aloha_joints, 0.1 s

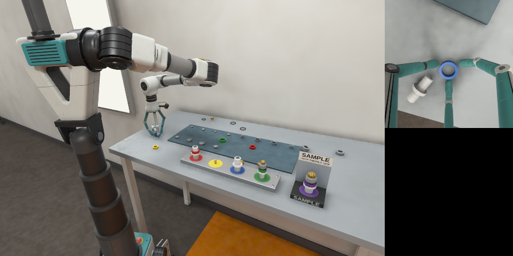R joints 61 44 -84 104 -114 81 92, 426 -121 12, 0 0 -100, -85 53 0, 43, tips 0 -28 199, 24 14 200, -24 14 199. Torso joints 506. Base. Camera -649 -550 561, 89 18 -42, 16 -98 -8
[1.060, 0.769, -1.467, 1.809, -1.989, 1.409, 1.610, 0.24, 0.000, -0.028, 0.199, 0.024, 0.014, 0.200, -0.024, 0.014, 0.199, 0.506, 0.000, 0.000, 0.000]

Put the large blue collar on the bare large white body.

[1.061, 0.769, -1.467, 1.810, -1.989, 1.409, 1.610, 0.17, 0.000, -0.024, 0.198, 0.018, 0.011, 0.198, -0.018, 0.011, 0.198, 0.506, 0.000, 0.000, 0.000]
